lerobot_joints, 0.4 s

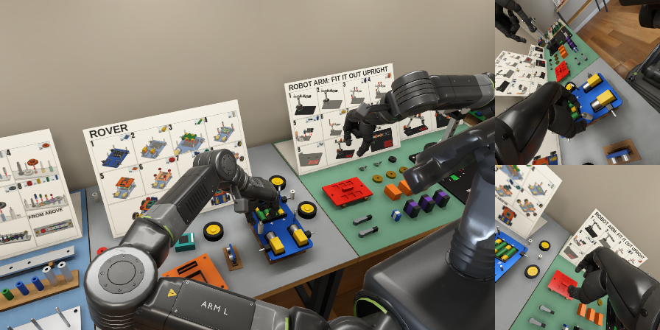R joints 130 42 -82 122 88 -99 85, 424 -130 243, 0 0 -100, 99 -11 0, 18, tips 15 24 124, 15 70 125, 7 43 74, -10 40 66, -21 39 59. L joints 119 51 -105 107 130 -60 -51, 435 130 103, 2 -1 -100, 11 99 -1, 16, tips 15 -25 124, 15 -69 126, 6 -44 74, -10 -40 66, -21 -39 60. Torso joints 185. Base. Camera -50 439 758, 67 -37 -64, -48 -88 0
{"right_j1.pos": 130.2, "right_j2.pos": 41.9, "right_j3.pos": -82.5, "right_j4.pos": 122.0, "right_j5.pos": 87.5, "right_j6.pos": -99.0, "right_j7.pos": 84.7, "right_grip.pos": 19, "right_thumb_x.pos": 14.8, "right_thumb_y.pos": 23.5, "right_thumb_z.pos": 124.1, "right_index_x.pos": 14.8, "right_index_y.pos": 69.6, "right_index_z.pos": 125.4, "right_middle_x.pos": 6.7, "right_middle_y.pos": 43.5, "right_middle_z.pos": 74.2, "right_ring_x.pos": -9.8, "right_ring_y.pos": 40.1, "right_ring_z.pos": 65.8, "right_little_x.pos": -21.4, "right_little_y.pos": 38.6, "right_little_z.pos": 59.4, "left_j1.pos": 119.3, "left_j2.pos": 51.4, "left_j3.pos": -104.8, "left_j4.pos": 107.3, "left_j5.pos": 129.6, "left_j6.pos": -60.4, "left_j7.pos": -50.9, "left_grip.pos": 17, "left_thumb_x.pos": 14.9, "left_thumb_y.pos": -25.0, "left_thumb_z.pos": 124.3, "left_index_x.pos": 15.2, "left_index_y.pos": -68.7, "left_index_z.pos": 125.6, "left_middle_x.pos": 6.4, "left_middle_y.pos": -43.6, "left_middle_z.pos": 73.7, "left_ring_x.pos": -9.9, "left_ring_y.pos": -39.8, "left_ring_z.pos": 65.9, "left_little_x.pos": -21.3, "left_little_y.pos": -38.7, "left_little_z.pos": 59.6, "t1.pos": 185.3, "forward.pos": 0.0, "left.pos": 0.0, "turn_left.pos": 0.0}

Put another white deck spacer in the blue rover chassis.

{"right_j1.pos": 130.1, "right_j2.pos": 41.9, "right_j3.pos": -82.6, "right_j4.pos": 122.0, "right_j5.pos": 87.4, "right_j6.pos": -98.9, "right_j7.pos": 84.8, "right_grip.pos": 19, "right_thumb_x.pos": 14.6, "right_thumb_y.pos": 22.8, "right_thumb_z.pos": 124.0, "right_index_x.pos": 14.7, "right_index_y.pos": 69.8, "right_index_z.pos": 125.4, "right_middle_x.pos": 6.5, "right_middle_y.pos": 43.4, "right_middle_z.pos": 74.4, "right_ring_x.pos": -9.8, "right_ring_y.pos": 40.2, "right_ring_z.pos": 65.5, "right_little_x.pos": -21.2, "right_little_y.pos": 38.8, "right_little_z.pos": 59.8, "left_j1.pos": 124.3, "left_j2.pos": 54.9, "left_j3.pos": -104.6, "left_j4.pos": 106.5, "left_j5.pos": 131.0, "left_j6.pos": -64.5, "left_j7.pos": -45.9, "left_grip.pos": 17, "left_thumb_x.pos": 14.9, "left_thumb_y.pos": -24.6, "left_thumb_z.pos": 124.1, "left_index_x.pos": 15.2, "left_index_y.pos": -68.3, "left_index_z.pos": 125.3, "left_middle_x.pos": 6.2, "left_middle_y.pos": -43.7, "left_middle_z.pos": 73.7, "left_ring_x.pos": -9.9, "left_ring_y.pos": -39.8, "left_ring_z.pos": 65.8, "left_little_x.pos": -21.0, "left_little_y.pos": -39.2, "left_little_z.pos": 59.3, "t1.pos": 186.3, "forward.pos": 0.0, "left.pos": 0.0, "turn_left.pos": 0.0}
